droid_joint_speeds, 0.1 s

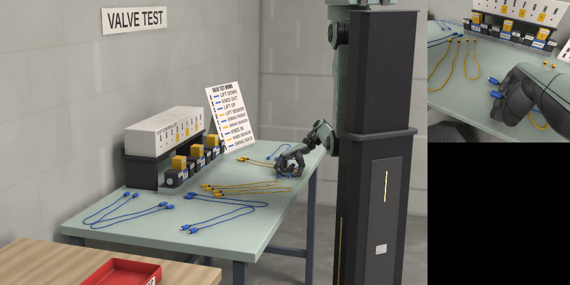R joints 22 -5 98 43 -98 -57, 397 39 -2, -31 28 -91, 67 74 0, 9, tips 22 36 128, 23 77 130, 8 52 90, -13 48 80. Torso joints 733. Base. Camera -1643 1250 748, 89 -38 -24, -39 -92 -1

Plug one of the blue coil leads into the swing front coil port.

[0.02, -0.01, 0.01, 0.00, -0.01, -0.01, 0.97, 0.000, 0.000, 0.000, 0.000, 0.000, 0.000, 0.000, 0.000, 0.000, 0.000, 0.000, 0.000, 0.000, 0.000, 0.000, 0.00]
